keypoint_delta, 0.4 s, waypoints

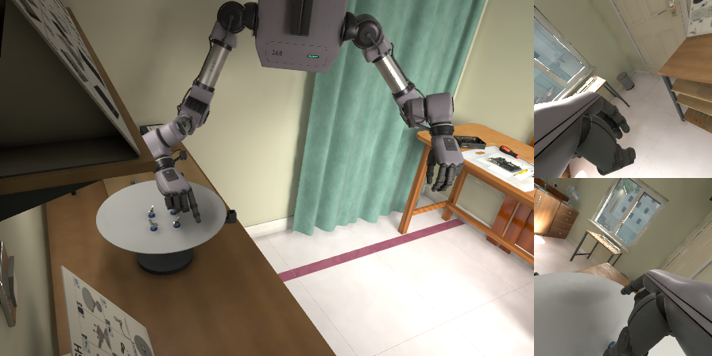R -171 679 927, 19 95 -23, 58 -30 -76, 71, tips 18 -13 123, 26 103 125, 5 44 74, -11 40 66, -27 38 59. L 529 550 988, 0 100 0, -15 0 99, 23, tips 15 -28 124, 22 -66 125, 5 -65 125, -11 -40 66, -27 -38 60. Base. Camera 857, 4 50 86, 100 -9 0

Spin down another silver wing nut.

R468500519501499496496501504t496501500i500502499m500500500r500500499l500500499 L500500500498501505500501496t500500500i500500500m500500500r500500500l500500500
